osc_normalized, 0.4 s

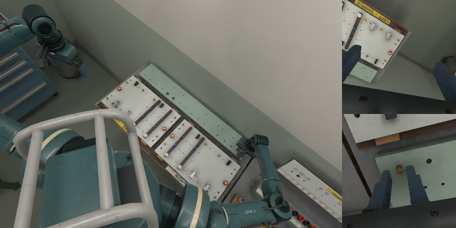R 462 -454 35, 1 -1 -100, 32 95 -1, 24. L 339 362 445, 0 0 -100, 0 100 0, 110. Base. Camera 67 -100 1047, 40 8 -91, 39 -92 9

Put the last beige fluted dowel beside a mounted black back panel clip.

[0.000, -0.001, -0.101, 0.000, 0.000, 0.000, 0.56, 0.000, 0.000, 0.000, 0.000, 0.000, 0.000, -1.00, 0.000, 0.000, 0.000]
